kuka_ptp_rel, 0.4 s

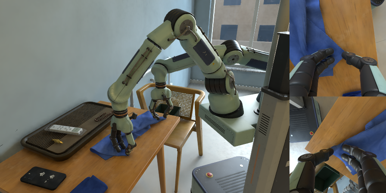R joints -88 86 -31 48 5 85 -41, 227 474 780, 0 0 -100, 16 99 0, 23, tips 0 -24 176, 15 22 177, -15 22 178. L joints 123 19 33 105 -26 46 -67, 5 744 774, 0 0 -100, -87 -49 0, 21, tips 0 23 177, 15 -21 178, -15 -21 178. Torso joints 400. Camera -782 873 1384, 87 -26 -41, -30 -95 -4

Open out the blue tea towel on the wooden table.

R: PTP_REL {A1 -0.03, A2 -0.05, A3 0.00, A4 0.09, A5 0.02, A6 -0.04, A7 0.00}
R: GRIP(23.3)
L: PTP_REL {A1 0.07, A2 -0.38, A3 0.06, A4 -0.13, A5 0.25, A6 0.49, A7 -0.39}
L: GRIP(22.2)
